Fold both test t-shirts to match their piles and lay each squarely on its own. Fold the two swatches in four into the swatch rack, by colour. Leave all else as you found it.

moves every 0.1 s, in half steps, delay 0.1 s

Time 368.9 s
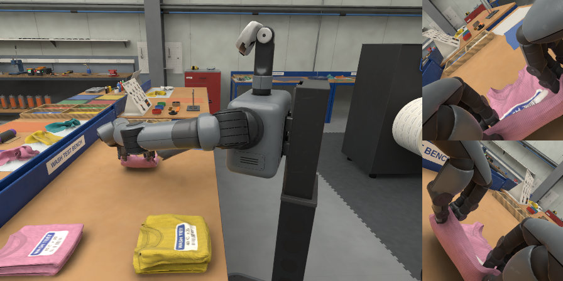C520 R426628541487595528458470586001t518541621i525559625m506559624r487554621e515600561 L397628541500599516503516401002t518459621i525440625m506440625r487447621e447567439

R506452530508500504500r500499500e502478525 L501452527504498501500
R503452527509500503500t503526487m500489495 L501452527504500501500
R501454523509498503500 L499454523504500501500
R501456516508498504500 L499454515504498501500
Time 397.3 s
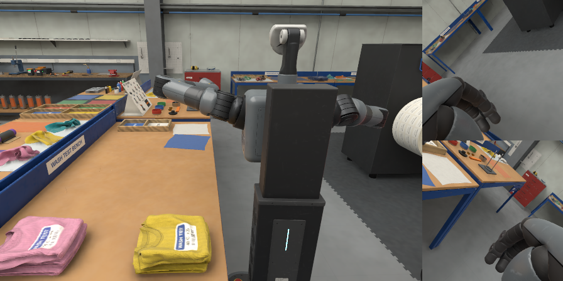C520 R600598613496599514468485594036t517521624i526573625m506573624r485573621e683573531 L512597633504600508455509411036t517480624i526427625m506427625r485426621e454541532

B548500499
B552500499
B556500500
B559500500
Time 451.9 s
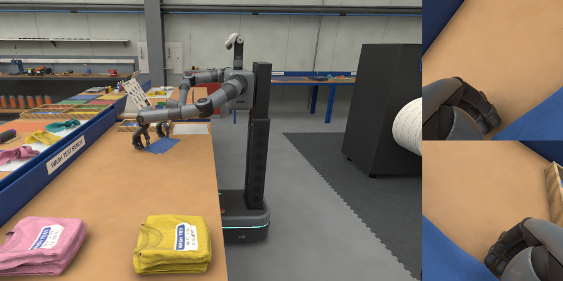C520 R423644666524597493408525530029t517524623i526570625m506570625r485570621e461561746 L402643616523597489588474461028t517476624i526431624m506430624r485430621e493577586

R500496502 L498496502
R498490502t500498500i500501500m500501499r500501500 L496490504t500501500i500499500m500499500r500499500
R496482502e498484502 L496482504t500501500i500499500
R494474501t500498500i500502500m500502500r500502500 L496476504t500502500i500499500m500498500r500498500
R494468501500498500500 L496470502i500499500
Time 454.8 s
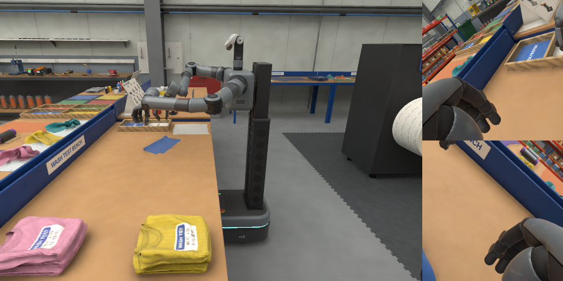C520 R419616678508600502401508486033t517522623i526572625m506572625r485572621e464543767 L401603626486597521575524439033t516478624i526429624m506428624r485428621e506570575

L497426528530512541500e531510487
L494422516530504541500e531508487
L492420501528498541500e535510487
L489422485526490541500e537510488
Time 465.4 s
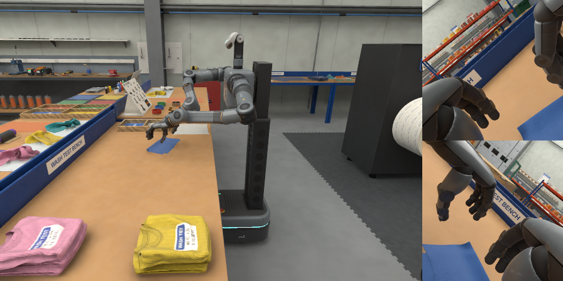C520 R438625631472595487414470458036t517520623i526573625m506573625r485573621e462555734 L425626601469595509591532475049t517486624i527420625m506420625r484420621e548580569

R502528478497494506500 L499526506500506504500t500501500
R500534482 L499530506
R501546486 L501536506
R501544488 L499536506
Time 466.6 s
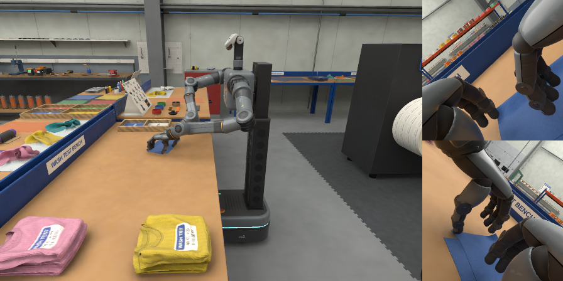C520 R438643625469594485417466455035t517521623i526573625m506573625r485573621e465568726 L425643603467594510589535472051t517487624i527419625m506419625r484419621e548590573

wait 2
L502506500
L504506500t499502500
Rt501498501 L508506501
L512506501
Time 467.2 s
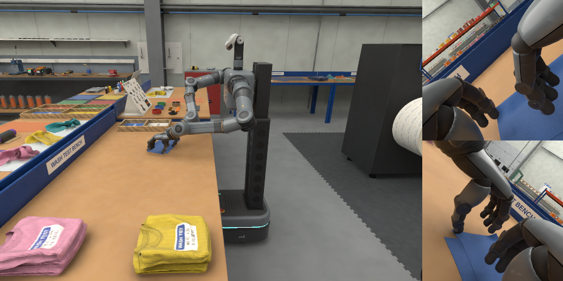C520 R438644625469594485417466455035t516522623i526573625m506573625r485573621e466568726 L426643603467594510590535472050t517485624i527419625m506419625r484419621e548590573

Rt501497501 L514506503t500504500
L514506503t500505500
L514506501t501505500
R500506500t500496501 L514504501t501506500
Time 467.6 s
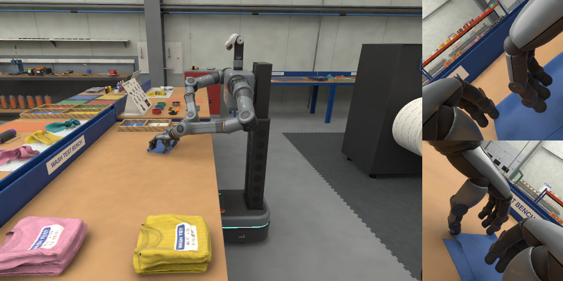C520 R438643625469594485417466455035t517522624i526573625m506573625r485573621e465568726 L428643603467594510589535472049t516485623i527419625m506419625r484419621e550591573

L514504501t501507500
L512506501
L510506501
Rt500495500 L508506501
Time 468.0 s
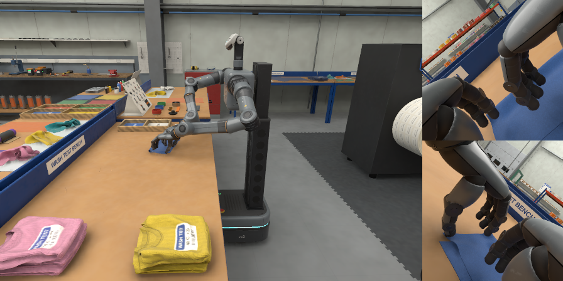C520 R438643625469594485417466455034t517522624i526573625m506573625r485573621e465568726 L431643604466594510589535472051t517487623i527419625m506419625r484419621e553590573

Lt501506501
L502506500
Rt500495500
hold
R500504500t500495500 L502506500t501507500
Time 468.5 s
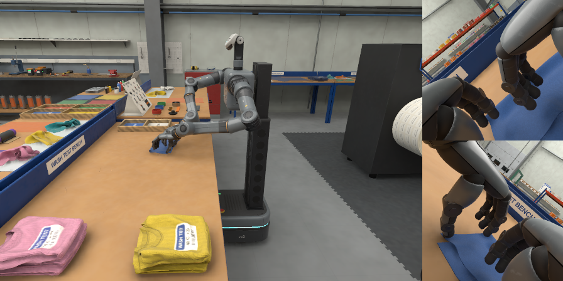C520 R438643625469594485417466455035t517521623i526573625m506573625r485573621e465568726 L432643604467594510589535472051t517487624i527419625m506419625r484419621e554590573

R500500500 L502500500
R500492500t500495501 L502494498
R500482500 L500484496
R500474500t500500501 L500474498t500500499
R500472500t500503500 L500472498t500496500
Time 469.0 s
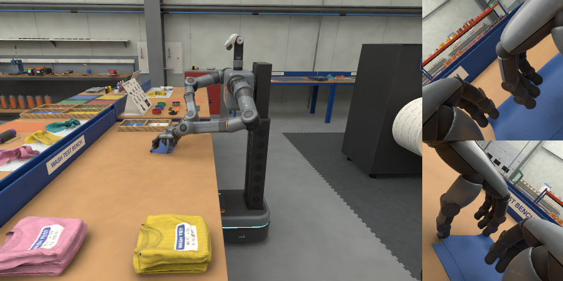C520 R438642625469594485417466455040t517516624i526573625m506573625r485573621e465567726 L432641604467594510590534472057t517493624i527419625m506419625r484419621e554589573

R500472500t500504499e496478502 L500472498t499498500i500501500m500501500r500501500
R498472502502498498500 L498474498500498498500t499498500
R497472506504496496500 L498474496501498494500t500494500i500503500m500502500
R494470516504494496500 L499472494499498494500t500498500i500501500m500501500r500501500
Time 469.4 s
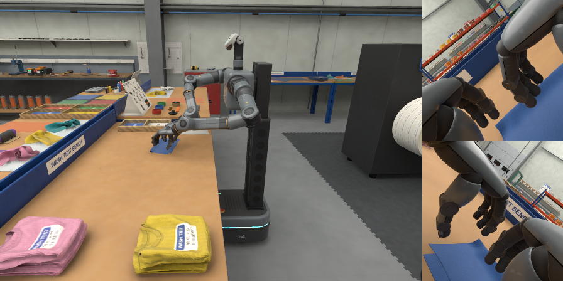C520 R438636625470594485417466455036t517520623i526573625m506573625r485573621e464563727 L432635603467594510590534473054t517490624i527420625m506420625r484420621e554585571

R493472525503494494500 L501474494497498494500t500497500i500502500m500501500r500502500
R491472533503494494500 L503476494499496494500t500491499i500506499m500504499
R490472541505496494500e490464539 L501476492499496494500t500499500i500501500m500501500r500502500
R491472549505496494500e491460547 L501478486499498494500t500495500i500503500m500502500
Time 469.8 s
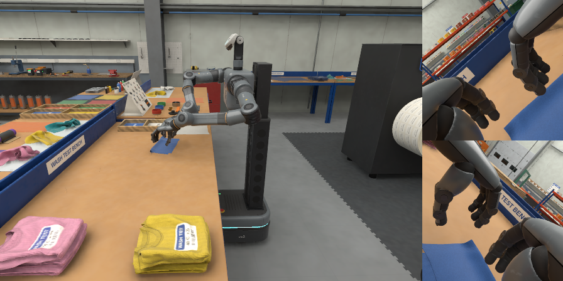C520 R437630630474596486418471450036t517520623i526573625m506573625r485573621e462557734 L432630602472596508592530474046t517485623i526423625m506422625r485421621e553579569

R491472555503494494500e494464558 L503478486499498494500t500501500i500499500m500499500r500502500e499478494
R486472563503494494500e498464566 L506480484499498494500m500501500e497464492
R485472569505494492500e501462568 L505480486499498494500t500501500i500501500m500500501r500502500e495456489
R485470573505496492500e507458571 L504480484497496494500t500499500i500501500m500502500
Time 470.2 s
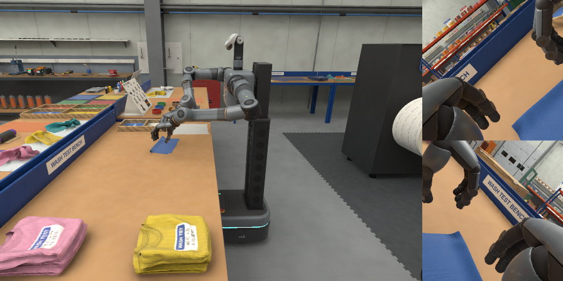C520 R435624642478597488419475446036t517520623i526573625m506573625r485573621e461549746 L433625599476597507594525476042t517483623i526424625m506423624r485423621e552573567

R482472579505496494500e512460578 L504480482499496492500t500498500m500502500r500502500
R480474584505494494500e518464578 L506480480499498492500t500496500i500502500r500501500
R477472590505494494500e526460583 L506482478497498494500t500499500m500502500r500502500
R477472596505494494500e534458582 L506482478499498494500t500497500i500502500r500501500
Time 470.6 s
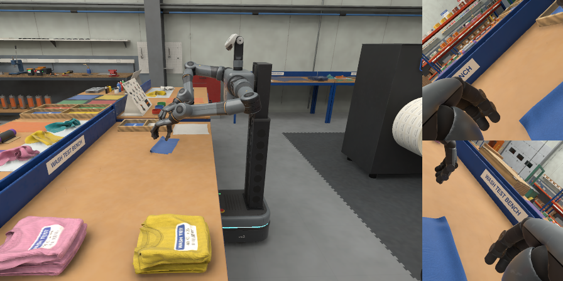C520 R431617659483598490421480443036t517520623i526573625m506573625r485573621e463541763 L434621595481598505595520477039t517481623i526425625m506425625r485425621e551565565

R477472594503496494500e540458580 L506482478499498494500t500493499i500504499m500503499r500501500
R480478578503496494500 L504486480498498496500t500499500i500501500m500501500
R484484557 L504492484498498496500t500502500i500499500
R491492529
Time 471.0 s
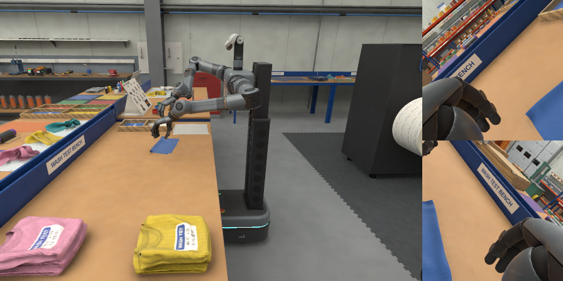C520 R426612678487599491422484439036t517520623i526573625m506573625r485573621e471533779 L435617590485599503596516479031t517476623i526429624m506427624r485426621e552560565

R495498510502500498500 L500498496
hold
hold
R493500485500494500500 L509500515500492500500
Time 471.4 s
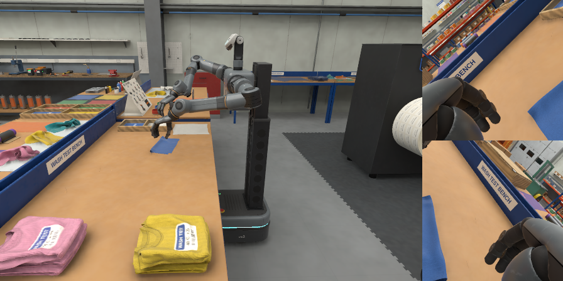C520 R425611682488599492422486439036t517520623i526573625m506573625r485573621e473531782 L435617589486599503597514479036t517480623i526427624m506427625r485426621e552559565

R487502467502486500500t500499500 L517500534500486498500r500501500
R481502448502478500500t500501500 L523500552500478498500t500496500i500502500m500501500
R476502435502472498500t500499500 L526502565500472498500t500499500i500501500
R475502431502470498500t500504500i500498500m500499500e479476424 L526500567502468498500t500497500i500501500m500501500
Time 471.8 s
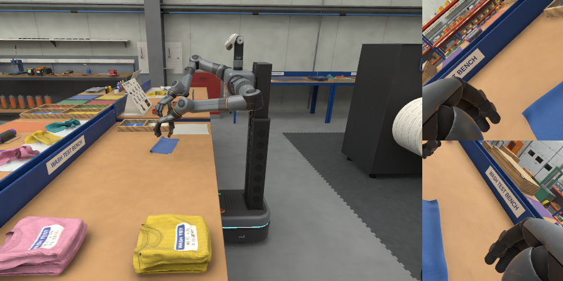C520 R423611675489599492429487431036t517520623i526573625m506573625r485573621e470531776 L439617596487599502599513489035t517479623i526427624m506427625r485427621e554563566

R477502431502470500500t500501500i500499500r500499500e484470414 L522500564502468496500t500501500
R480502434502470500500t500503500i500498500e491466409 L520502560500468496500
R484506440502470498500t500499500i500500501 L519502554500470498500r500501500
R489508453502474500500i500501500 L514502544502474498500
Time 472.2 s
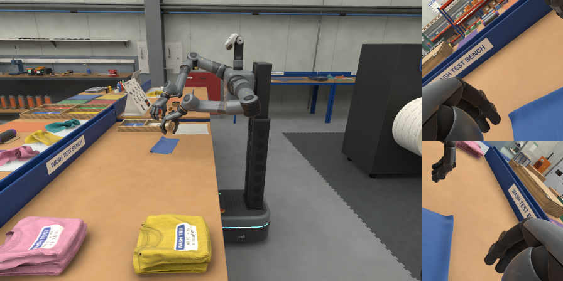C520 R418612661492599492446489416033t517522623i526571625m506572625r485573621e467524757 L444617610489599499599511513033t517478623i526428624m506428625r485427621e551570566

R489504465502480502500t500499500i500501500 L509502533502480498500e471550511
R491504471500484500500e532466395 L505500529500482498500e480620538
R489502467500480500500e530486396 L509502535500478498500t500498500i500501500m500501500e473636554
R490506459502474500500i500499500e519514413 L510506541502472496500t500494499i500503499m500502499e455590546
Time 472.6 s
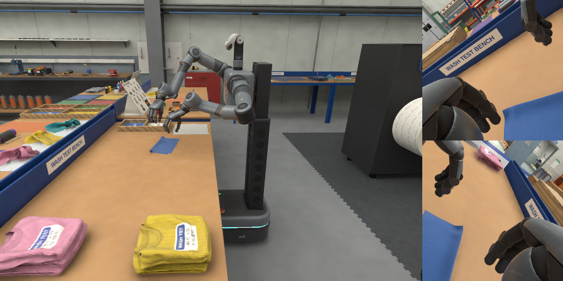C520 R416613652494599492461490408034t517521623i526572625m506572625r485572621e472515733 L446617617490599498595510530034t517478623i526428624m506428625r485428621e545584570

R492508459504470498500t500501500e504534438 L506506541500470496500t500499500i500501500m500501500
R494514461502470498500t500500501r500499500e492546463 L502506538500470496500t500502500i500499500
R495516467502470498500t500502500i500498500m500499500e482554482 L501506532500470496500t500503501i500499501
R497516470502470498500t500501500i500499500e479562490 L503506528500468496500i500499500
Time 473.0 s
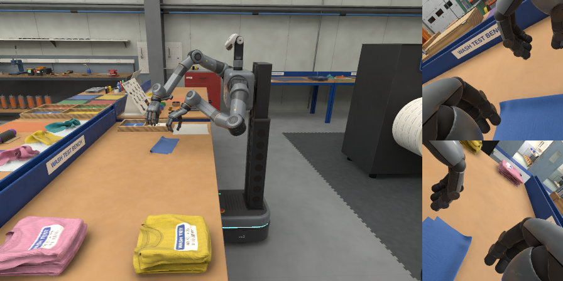C520 R414615643496600493482492402033t517522623i526571625m506572625r485572621e473521719 L448618626492600497586508550030t517476623i526429624m506429624r485428621e534598578

R499516474502470498500e480566494 L504506524502468496500t500498500m500501500r500501500
R498518480502470500500e482572494 L502508524502470496500t500499500e442492514
R498518484502470500500e484576494 L498508520502470496500i500501500e423420468
R499520488502468498500e489588493 L499508510500468496500e416376452
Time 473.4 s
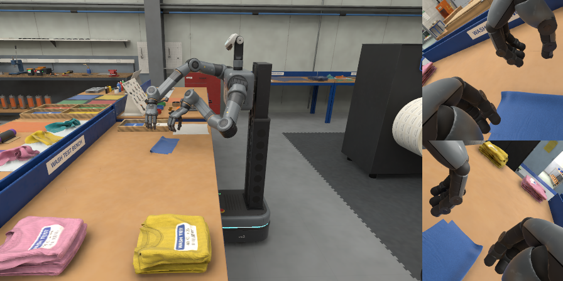C520 R413619637498600495505495400031t517523623i526570625m506571625r485571621e469535716 L448620632495600497572505569031t517477623i526429624m506430625r485429621e522602584

R503528494502476498500e492578495 L498518500500472496500m500499500e440408474
R506538497e496554500 L494532499502478496500e470468499
R514550497500498500500e497540506 L490550503502484498500e487510513
R520562498e497540510 L484566502502486498500e492526517
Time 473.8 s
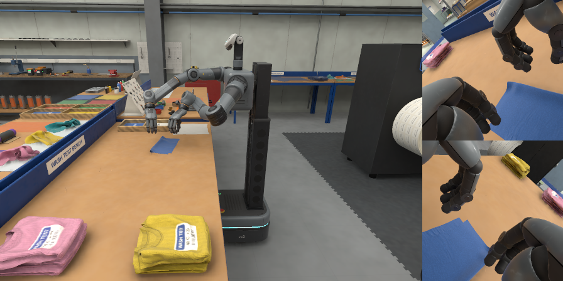C520 R414625636500600496521497402031t517523623i526570625m506571625r485571621e468550715 L447624633498600497556504583031t517477623i526430624m506429625r485429621e509585578

R520562498502500500500e499540510 L480568502502488498500
R516550498e501534508 L482554502502490500500
R510528499e501518506 L490532501502494500500
R506510501e501506506 L498512500
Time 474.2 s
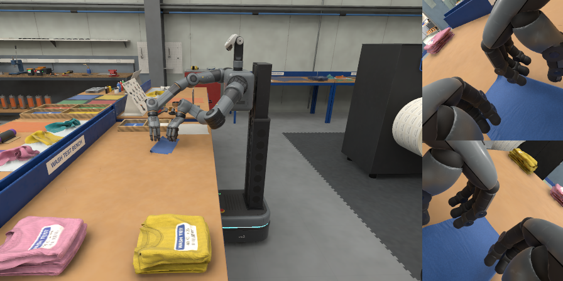C520 R418638635500600497521497402031t517523623i526570625m506571625r485571621e467559717 L443637634499600498548502588031t517477623i526430624m506429625r485429621e507591582

hold
hold
hold
hold
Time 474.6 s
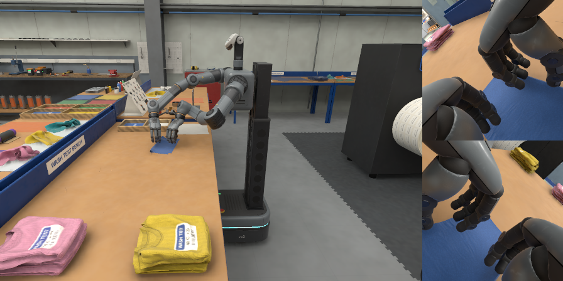C520 R419639635500600497521497402031t517523623i526570625m506571625r485571621e467560718 L443639634499600498547502588031t517477623i526430624m506429625r485429621e508591583

R498504498 L500506500
R498510498 L500512500
R498518500 L500518500
R498522500500500502500e506534499 L498522500500500502500
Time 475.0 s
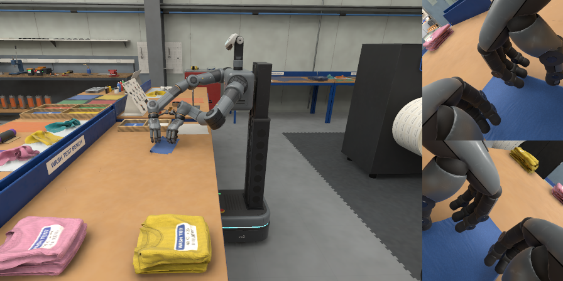C520 R419640635500600497521497402031t517523623i526570625m506571625r485571621e468562717 L443640634499600498547502588031t517477623i526430624m506429625r485429621e508592583

R498522500e506536497 L498522500
R498518502e508532497 L500518500
R502516502 L502514498
R500510500 L500508498
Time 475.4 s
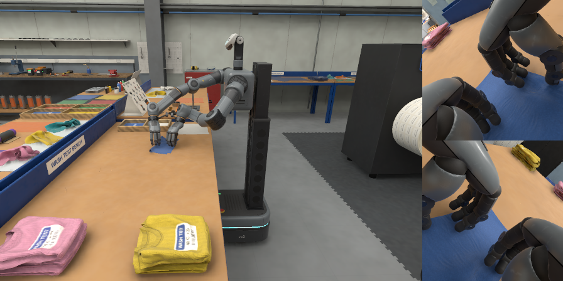C520 R418645635499600497521497402031t517523623i526570625m506571625r485571621e470569716 L443645634498600498547502588031t517477623i526430624m506429625r485429621e508593583

R500504500 L500504500
R500504500
hold
hold
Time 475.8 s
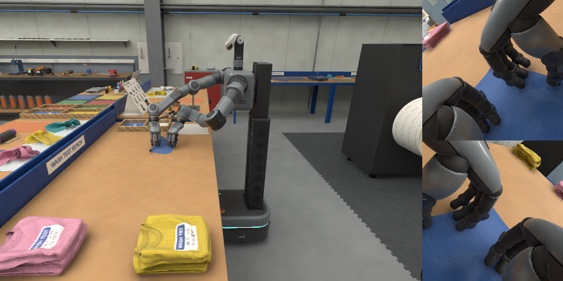C520 R418646635499600497521497402031t517523623i526570625m506571625r485571621e470570716 L443645634498600498547502588031t517477623i526430624m506429624r485429621e508593583

Rt500502500i500498500m500498500r500497500 L500504498t500498500i500501500m500503500r500502500
R498504498t500505499i500496499r501493500 L500504496t501495499i500502500m500502500r500505500
R498506496t501517496i499490497m500495498 L501504494t502483496i499508499m500505499
R501506494t502527491i499485495m500492497r500495500 L501504492t503472491i499515496m500507497r500504500
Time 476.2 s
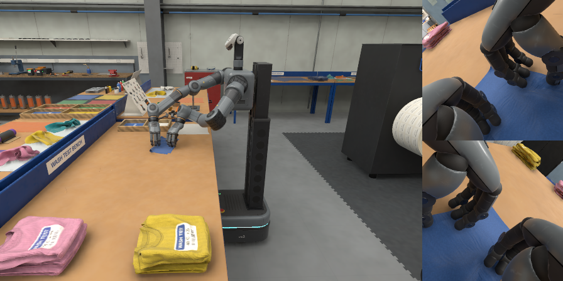C520 R418646635499600497521498402026t517526623i525567624m506569625r486567621e471571715 L443645633498600498547502588026t517474623i526431624m506431624r486432621e509593583

R501504494t503528489i499485495m500491497 L499504494t503471489i499516495m500509497r500503500
R501500494t502519493i499489497m500493499r500497500 L498502496i499513496m500508498r500504500
R500498496i499490497m500495499r500497500 L500500496t501490496m500506499r500505500
Rt502511495i499488496m500495499r500496500 Lt501491497i499510497m500505500r500505500
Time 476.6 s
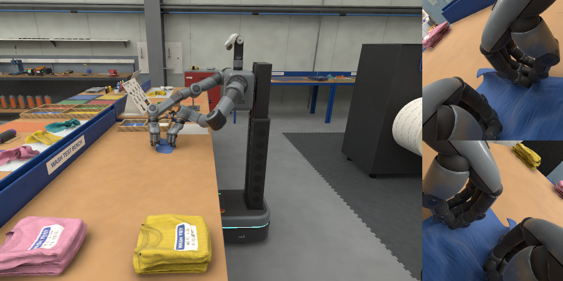C520 R418646634499600497521497402000t518548617i525558622m506559622r486562621e473575713 L443646632498600498547502588000t519450616i525443622m506441621r486437621e509593583

R502500498t502512494i499486495m500495499r500495500e496492498 L500500496t502491496i499512496m500504499r500504500
R500500498502500500500i499486495e494480499 Lt502490496m500504500r500504500
Rt503511495i499488496m500496500r500496500e496484500 L498500496t502489495i499514495m500505499r500504500
R500500500t503511495i499488496m500496499
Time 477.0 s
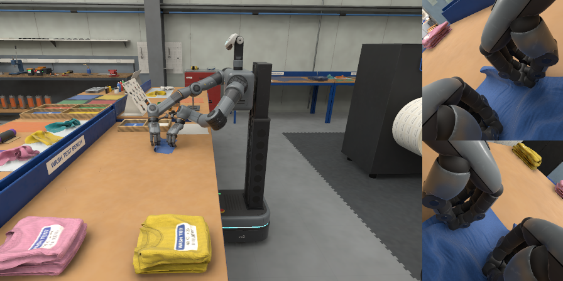C520 R418646634499600498521498402000t517551616i524554622m506556621r487557621e473574713 L443646631498600498547502588000t517449616i524443623m506444622r486442621e510592582

Rt500486508i500505503m500503503r500501500 Lt503490496r500502500
Rt501490506i500503501m500503502r500499500 Lt502492497i499512496m500503499r500502500
Rt502501501i500495498m500499500r500498500 Lt502494498i499510497
Rt500493502i500501501m500500501r500501500 Lt502496499m500502500r500502500
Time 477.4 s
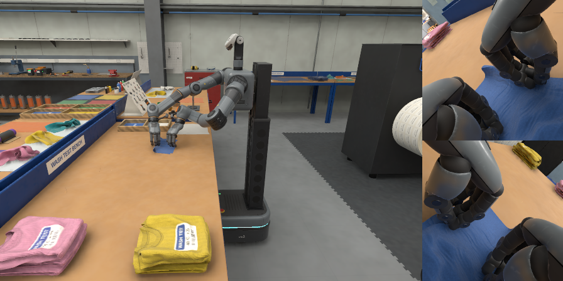C520 R418646634499600498521498402000t517542622i524557624m506558624r487556621e472572713 L443646631498600498547503588000t517449618i524443624m506445622r487445621e510592582

Rm500500501 Lt501498500i499508497
Lt501500501i499506498m500501500
Rt500496501 Lt501501501i500505498r500501500
Rt500496501 Lt501503502i500504499m500500501
R500502502500502498500t500503501i500495500m500495500r501494500 L500498500t501496498i499508497m500502499
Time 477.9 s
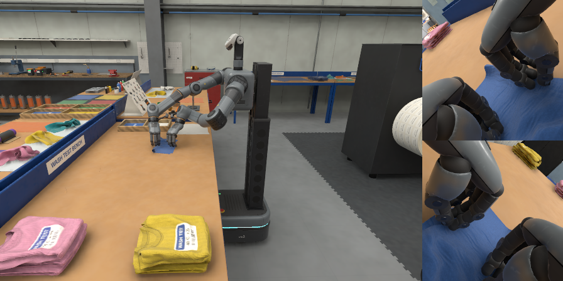C520 R418646634499600498521498402002t517538623i524556625m506557625r487557621e472572713 L443646631498600498547503588000t517452619i524443624m506445623r487447621e510592582

R500496504e493486511 L500492500498500500500t503486493i499514495m500505498
R499486506498500500500t500504500i499494500m500495500r501494499e482474518 L500484502t503481490i499517493m500507497r500501500
R499476506494500499500t500506500i499494499m500494500r500494499e477464526 L501478506496500502500m500506497
R499470506494500499500m500495500e479464526 L503474508496502502500t504482491i499517492m500506497
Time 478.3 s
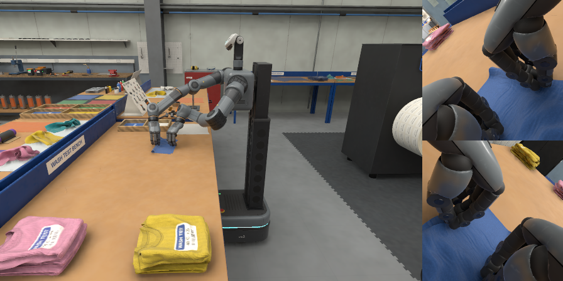C520 R418644634500600497521497402000t516540624i524552625m506552625r487551621e470570715 L443643631498600497547504588000t517449619i524444624m506446623r487448621e509592582

R501470506496500500500t501510497i499494498m500497499e483472526 L503472508496502502500t500509505i500504500m500503501r500505500
R499470506496502500500t503524490i499486494m500493496e483476527 L501472506496500504500t500508505
R499470506494502497500t501503499i500498499m500501499r500502500e486478525 L501472506496500504500i499505500r500499500
R499474506t501500499i500500499r500504500e492480521 L502476504496502502500t501496498i499508497m500503498
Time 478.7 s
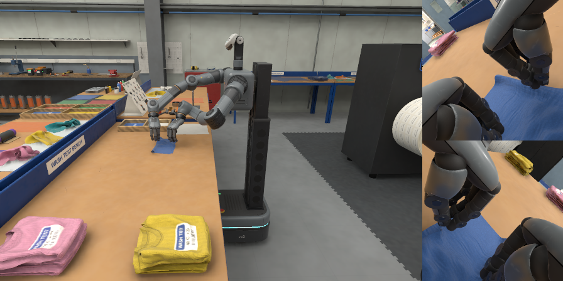C520 R418637635500600493520493402000t516543624i524551625m506550625r487547621e466563721 L443637633496600494548508588000t517454622i524444626m506448625r487452621e508591583

R499480506498500500500 L502480504t502483493i499515494m500507497e490486499
R502488502498500500500 L500486502t504472485i498522490m500510495r500499500e490484497
Rt503522491i499487495m500494497 Li498521490m500510495e496494500
Rt505530485i499483492m500491495 L500500500t504479488i498519491m500508495
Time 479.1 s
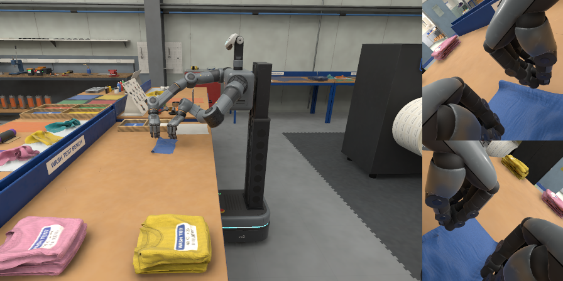C520 R418634636501600491519491402000t516541624i524552625m506551625r487551621e464559724 L443634633495600492548509587000t516451621i524445625m506449625r487448621e506589582

Rt504527488i499484493m500492496 Lt504481490i499517492
Rt504521491i499487495m500494497 Lt504479489i498518492
Lt505475486i498521490m500510495
Rt503513495i499491496m500496498
Rt503510496i499492497
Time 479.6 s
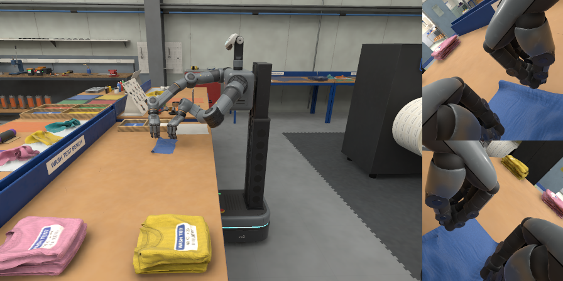C520 R418634636501600491519491402000t515544623i524552625m506551625r487551621e464559724 L443634633495600492549509587000t516450621i524445625m506449625r487449621e506589582

Rt503511496 Lt505477488
Rt503514495i499491496 Li498520491
Rt503513495 Lt504479488i498519491m500509495
Lt504482491i499517493m500508496
Rt503514494
Rt503516494i499490496m500495498 Lt504481490i499518492
Rt503518492i499488495m500494497 Lt503482491i499517493
hold
Rt503515494i499490496m500495497
Rt504516493i499489495
Rt504517493m500494497 Lt503483492
Rt504519492i499487495
Rt504520491i499486495m500493497 Lm500507496
Rt504518492i499487495m500494497 Lt503485492i499516493
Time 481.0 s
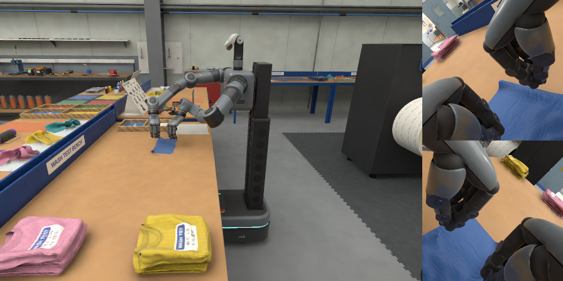C520 R418634636501600491519491402000t515545623i524552625m506551625r487551621e464559724 L443634633495600492549509587000t516451621i524445625m506449625r487449621e506589582

Rt503512495i499491496m500495498 Lt503485493i499516494
Rt503510496i499492496m500496498 Lt503483492i499517493
Rt503513495i499491496m500495498 Lt504480490i498518492m500508496
Rt504518493i499489495m500494497 Lt503483492i499516493m500507496
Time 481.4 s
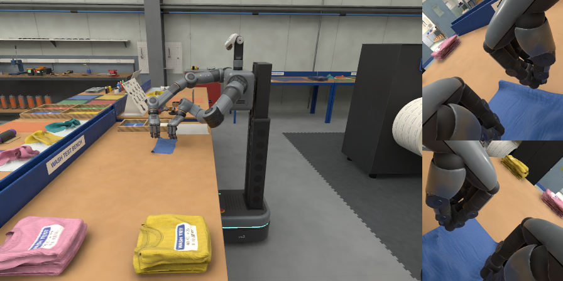C520 R418634636501600491519491402000t515545623i524552625m506551625r487551621e464559724 L443634633495600492549509587000t516451621i524445625m506449625r487449621e506589582

Rt504520492i499487495 Lt503485492
Rt504517493i499489495 Lt503484492
Rt503512496i499491497m500496498 Lt504482491i499517493
Rt503509496i499493497 Lt504478488i498519491m500509495
Rm500497498 Lt504479489
Rt502508497
Rt504520491i499487494m500494496 Lt504478488
Rt505525488i499484493m500492496 Li498519491
Rt505526488
Rt505525488i499484493m500492496 Lt505478488
Rt504518492i499487495m500493497
Rt504514494i499489495m500494497
Rt503512495i499490496m500495497
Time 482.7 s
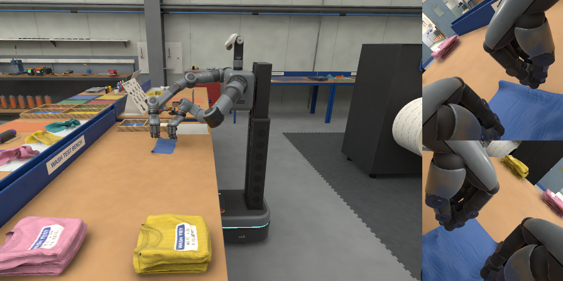C520 R418634636501600491519491402000t515545622i524552625m506552625r487551621e464559724 L443634633495600492549509587000t516451621i524445625m506449625r487449621e506589582

hold
Rt504517493i499488495m500494497
Rt504519492i499487494m500493497
Rt504518492
Rt504516493i499489495m500494497
Rt504515494
Rt504516493i499488495
Rt504517493
hold
Rt504516493i499488495
Rt504515494i499489496
hold
Rt503514495i499490496
Rt503512495i499491496m500495497
Rt503510496i499492497m500496498
hold
Rt503515493i499489495m500494497
Rt503515494i499489495
Rt504518493i499488495
Rt505522490i499485494m500492496
Rt504517493i499488495m500494497
Rt503511495i499491496m500495497
Rt503510496m500495498
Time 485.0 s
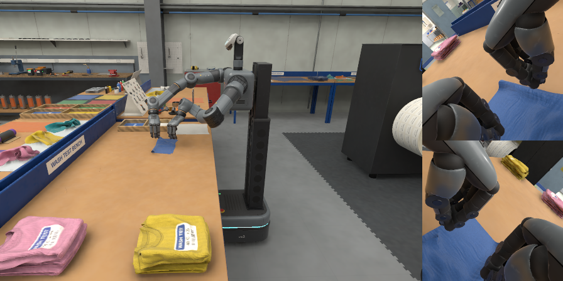C520 R418634636501600491519491402000t515546623i524552625m506552625r487551621e464559724 L443634633495600492549509587000t516451621i524445625m506449625r487449621e506589582

Rt503514494i499490495m500494497
Rt504520491i499486494m500493496
Rt504521491
Rt505522490i499485494m500492496
Rt504518492i499487495m500493497
Rt504514494i499489495m500494497
Rt503511495i499490496m500494497
hold
Rt504515493i499488495
Rt504520491i499486494m500492496
Rt505521490i499485493
hold
Rt505520491
Rt505521491
hold
Rt504517493i499488495m500493497
